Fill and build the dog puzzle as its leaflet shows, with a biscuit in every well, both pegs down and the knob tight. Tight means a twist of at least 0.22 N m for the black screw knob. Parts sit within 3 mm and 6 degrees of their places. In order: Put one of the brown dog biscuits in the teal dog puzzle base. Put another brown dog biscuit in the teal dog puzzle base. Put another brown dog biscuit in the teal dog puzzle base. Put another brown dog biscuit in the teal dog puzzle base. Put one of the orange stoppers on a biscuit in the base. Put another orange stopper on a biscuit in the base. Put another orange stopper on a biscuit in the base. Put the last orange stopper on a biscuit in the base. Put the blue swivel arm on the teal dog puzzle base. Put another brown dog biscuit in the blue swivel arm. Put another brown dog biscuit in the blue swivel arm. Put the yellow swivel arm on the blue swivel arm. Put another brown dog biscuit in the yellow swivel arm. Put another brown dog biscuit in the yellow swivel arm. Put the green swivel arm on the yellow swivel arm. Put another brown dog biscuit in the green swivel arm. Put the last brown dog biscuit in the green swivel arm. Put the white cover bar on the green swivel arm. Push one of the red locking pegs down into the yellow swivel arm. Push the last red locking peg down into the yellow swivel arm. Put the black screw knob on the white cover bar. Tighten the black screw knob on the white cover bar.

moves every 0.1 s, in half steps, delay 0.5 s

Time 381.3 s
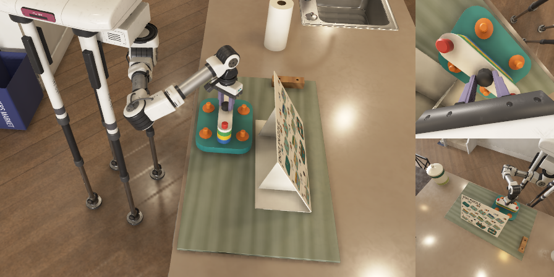C550 R523776525502600499422502563035e446754493

hold
R500500500500500500519
hold
hold
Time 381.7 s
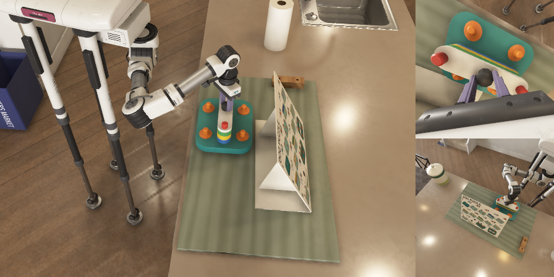C550 R523776525501600499447502585035e446751493

hold
hold
hold
hold
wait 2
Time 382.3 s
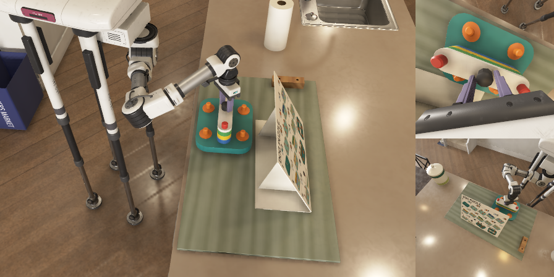C550 R523776525501600499449502586048e445751493

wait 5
R500500500500500500496
hold
hold
R500500500500500500496
hold
R500500500500500500496
hold
R500500500500500500496
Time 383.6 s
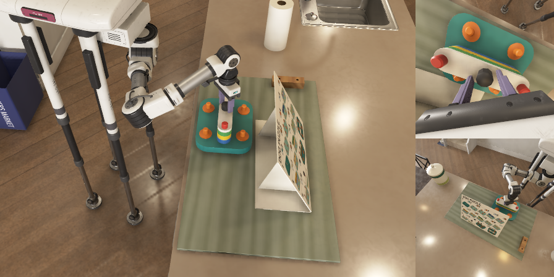C550 R523776524501600499449502586050e445751493

hold
R500500500500500500496
hold
R500500500500500500496
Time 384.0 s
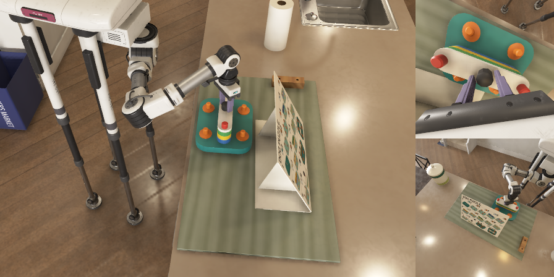C550 R523776525501600499449502586042e445751493

hold
hold
hold
hold
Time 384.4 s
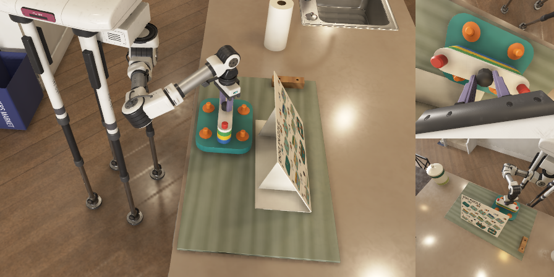C550 R523776525501600499449502586035e445751493

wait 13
R500500500500508500500
R500500500500520500500
R500500500500528500500
R500500500500530500500
R500500500500530500500
R500500500501530498500
R500500500501530498500
R500500500500530500500
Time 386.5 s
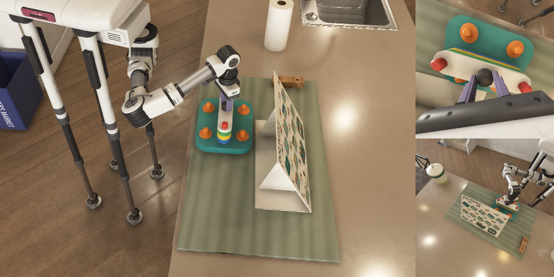C550 R523776524501600499458502591035e445751493

R500500500500530500500
R500500500500532500500
R500500500500532500500
R500500500500530500500
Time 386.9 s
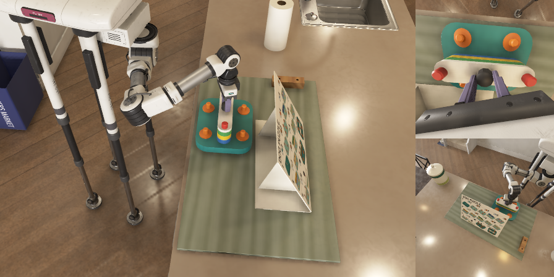C550 R523776524501600499480502598035e444749493

R500500500501530498500
R500500500501530498500
R500500500500530500500
R500500500500530500500
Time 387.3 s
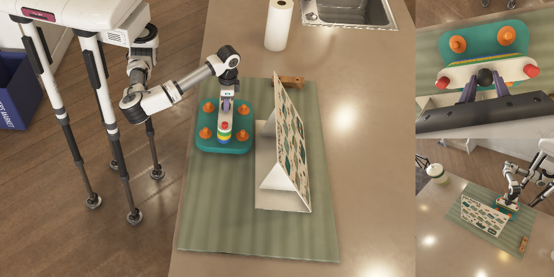C550 R523776524501600498503502600035e444747493

R500500500501530498500
R500500500501530498500
R500500500500524500500
hold
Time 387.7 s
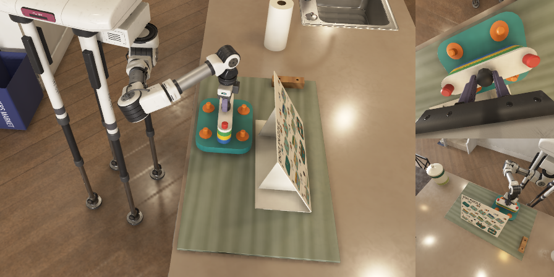C550 R523776524501600498526502597035e443745493

hold
hold
R500500500501518498500
R500500500501548498500
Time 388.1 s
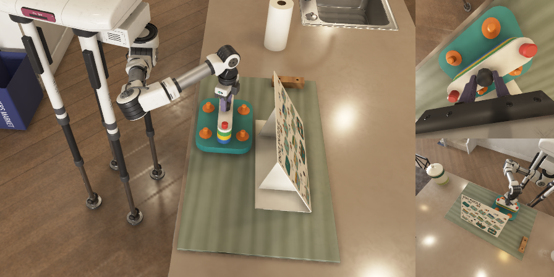C550 R523776524501600498547502588035e442743494

R500500500501570498500
R500500500501576498500
R500500500501576498500
R500500500502576496500
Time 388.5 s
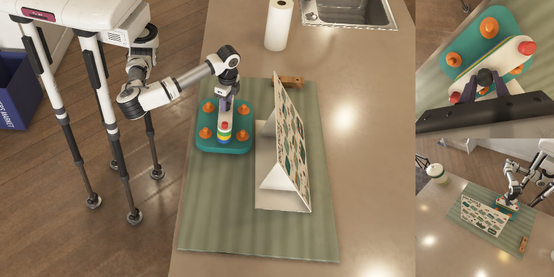C550 R523776524501600498551501586035e442742494

R502500501502576496500
R502500501501576498500
R502500501501576498500
R500500500499576497500
